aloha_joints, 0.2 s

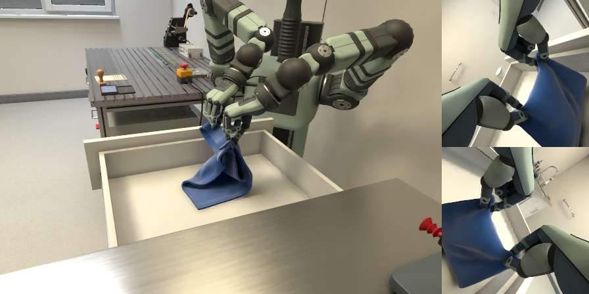R joints 155 4 57 113 70 -13 24, 473 -83 909, 11 -11 -99, 93 -33 14, 0, tips 12 34 104, 13 48 105, 6 38 53, -8 36 47. L joints 137 19 49 89 12 -32 -62, 539 -14 911, 11 -12 -99, -33 93 -15, 0, tips 11 -32 104, 14 -47 106, 6 -38 53, -8 -36 47. Torso joints 508. Camera 1155 200 1221, -83 -32 -45, -38 92 4
[2.395, 0.326, 0.847, 1.548, 0.201, -0.562, -1.085, 0.00, 0.011, -0.032, 0.104, 0.014, -0.047, 0.106, 0.006, -0.038, 0.053, -0.008, -0.036, 0.047, 2.702, 0.076, 0.993, 1.970, 1.222, -0.223, 0.417, 0.00, 0.012, 0.034, 0.104, 0.013, 0.048, 0.105, 0.006, 0.038, 0.053, -0.008, 0.036, 0.047, 0.508]

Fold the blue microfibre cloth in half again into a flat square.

[2.355, 0.235, 0.866, 1.465, 0.204, -0.571, -1.049, 0.00, 0.018, -0.070, 0.081, 0.022, -0.010, 0.081, 0.006, -0.038, 0.053, -0.008, -0.036, 0.047, 2.699, 0.159, 0.945, 2.011, 1.198, -0.183, 0.373, 0.00, 0.018, 0.069, 0.082, 0.021, 0.014, 0.082, 0.006, 0.038, 0.053, -0.008, 0.035, 0.048, 0.508]
